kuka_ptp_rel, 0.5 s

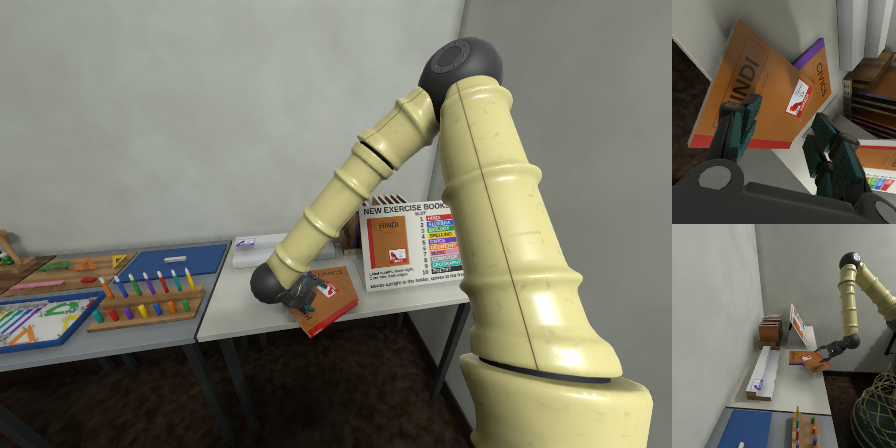R joints 139 24 31 132 -102 -72 69, 620 -236 94, 40 -54 -74, 27 -71 65, 62. Torso joints 490. Base. Head -29 28. Camera 129 -43 607, 77 -43 -47, -48 -88 0

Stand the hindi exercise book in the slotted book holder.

PTP_REL {A1 -10.55, A2 -17.56, A3 7.15, A4 -8.21, A5 17.66, A6 -21.53, A7 12.77}
GRIP(53.3)
